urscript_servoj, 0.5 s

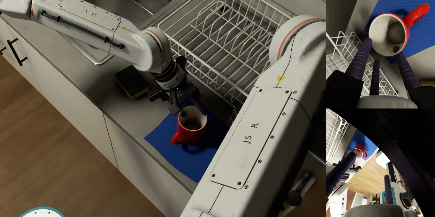R joints 158 36 28 76 98 118 153, 599 -385 1258, 0 0 -100, 0 -100 0, 116. L joints 112 9 66 81 -53 -51 -42, 683 -170 1000, 26 -45 -85, -80 39 -45, 60. Torso joints 709. Camera 257 -452 1875, 36 34 -87, 70 -72 1
servoj([2.7520, 0.6369, 0.4913, 1.3287, 1.7147, 2.0611, 2.6765]) # right
rq_move(0) # right
servoj([1.9597, 0.1594, 1.1550, 1.4054, -0.9307, -0.8873, -0.7336]) # left
rq_move(124) # left
set_torso([0.709])

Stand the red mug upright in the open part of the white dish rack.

servoj([2.7523, 0.6374, 0.4915, 1.3296, 1.7148, 2.0608, 2.6771]) # right
servoj([1.9388, 0.1398, 1.1489, 1.3837, -0.9496, -0.8684, -0.7359]) # left
